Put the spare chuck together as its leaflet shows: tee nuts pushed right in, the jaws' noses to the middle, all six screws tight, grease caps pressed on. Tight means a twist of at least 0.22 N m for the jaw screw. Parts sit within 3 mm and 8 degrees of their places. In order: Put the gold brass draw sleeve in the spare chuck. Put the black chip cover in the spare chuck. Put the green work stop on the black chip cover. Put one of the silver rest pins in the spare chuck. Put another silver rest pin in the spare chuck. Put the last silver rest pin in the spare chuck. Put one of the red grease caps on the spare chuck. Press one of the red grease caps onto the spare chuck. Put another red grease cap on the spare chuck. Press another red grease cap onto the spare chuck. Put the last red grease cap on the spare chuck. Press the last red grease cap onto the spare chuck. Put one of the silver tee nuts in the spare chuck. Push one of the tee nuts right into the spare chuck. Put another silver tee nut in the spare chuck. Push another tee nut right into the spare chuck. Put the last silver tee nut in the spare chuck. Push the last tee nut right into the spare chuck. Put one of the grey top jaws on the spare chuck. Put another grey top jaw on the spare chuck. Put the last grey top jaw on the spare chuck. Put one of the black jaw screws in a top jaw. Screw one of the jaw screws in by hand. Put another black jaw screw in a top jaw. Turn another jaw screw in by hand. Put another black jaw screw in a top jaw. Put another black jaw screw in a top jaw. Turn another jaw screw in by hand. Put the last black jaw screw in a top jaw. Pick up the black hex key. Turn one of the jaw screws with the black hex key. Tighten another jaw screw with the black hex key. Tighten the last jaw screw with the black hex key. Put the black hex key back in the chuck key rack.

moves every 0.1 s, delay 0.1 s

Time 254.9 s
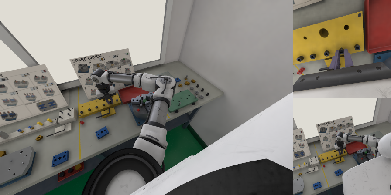C549 R435638364499600500590501544015e521575335 E474549

R500482501
R500478501
R500477500
R500477499
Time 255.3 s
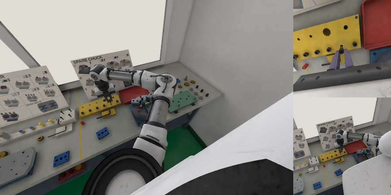C549 R434631364499600500590501544015e521572335 E474549

R500481499
R500486500
R500493500
hold
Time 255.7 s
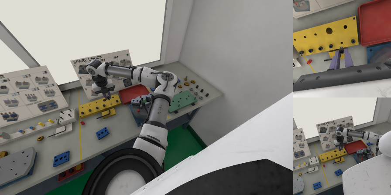C549 R435625364499600500590501544015e521570335 E474549

hold
R505493497
R510485493
R516476488
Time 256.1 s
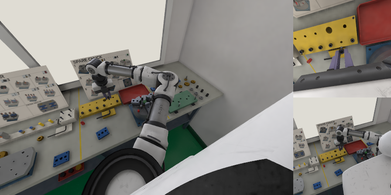C549 R437621362499600500590501544015e523569334 E474549

R520472485
R526474485500500499500e525485487
R530480485
R536487487
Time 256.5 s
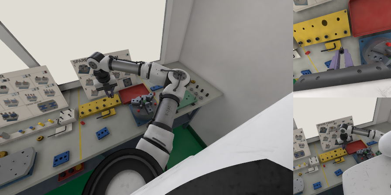C549 R449611355499600501590500544015e533563329 E474549

R539492488500500500500
R541495488e537500476
R542496488
R543496489
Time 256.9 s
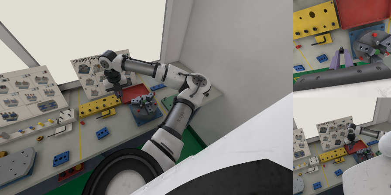C549 R464609351499600501590500544015e548563319 E474549

R542497489
R541496489e531501469
R541494489
R542494489e528487462
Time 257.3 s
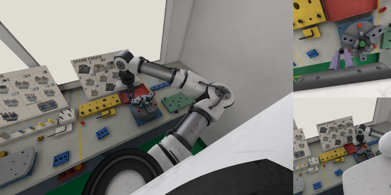C549 R481607346499600501590501544015e561564305 E474549

R542495490e526484459
R540497490
R536501491
R527512493
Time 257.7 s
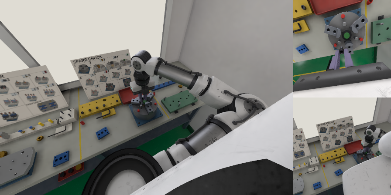C549 R498606342499600501590501544015e571562290 E474549

R517522495e510512484
R508523498
R503516499
R500508500
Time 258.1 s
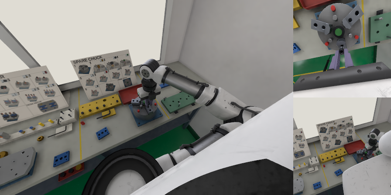C549 R503615340499600501590500544015e574567285 E474549

hold
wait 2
R500501500
R500502501
R500504501
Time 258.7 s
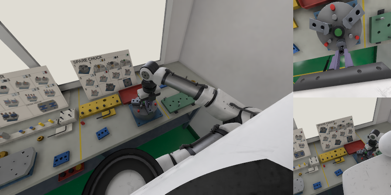C549 R503616341499600501590500544015e574568285 E474549

R500505501
R500505500
R500504500
hold
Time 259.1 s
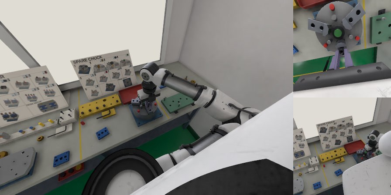C549 R503618341499600501590500544015e574569285 E474549

hold
hold
R500503500
R500505500
R500505500
